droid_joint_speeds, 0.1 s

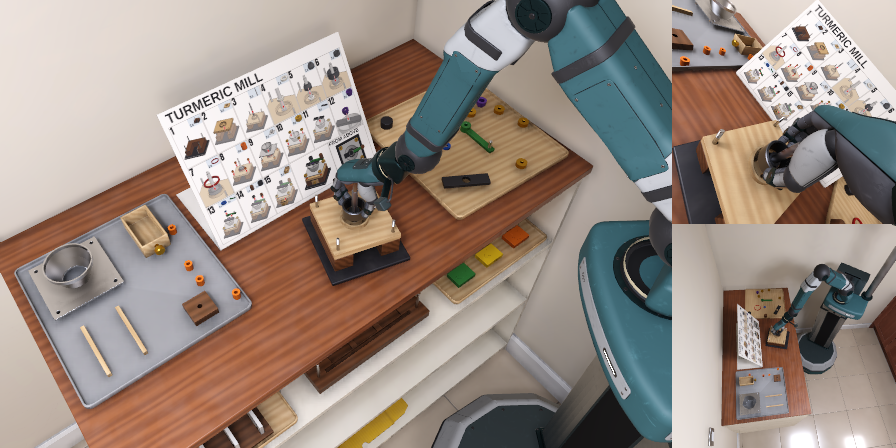R joints 39 44 119 -20 0, 468 -317 108, 0 0 -100, 77 -64 0, 38, tips 16 22 124, 20 77 126, 4 73 126. Torso joints 861. Base. Camera 516 454 1029, -1 -62 -78, -100 3 -1

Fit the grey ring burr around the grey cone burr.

[0.00, 0.02, -0.01, -0.01, 0.00, 0.76, 0.000, 0.000, 0.000, 0.000, 0.000, 0.000, 0.000, 0.000, 0.000, 0.000, 0.000, 0.000, 0.00]
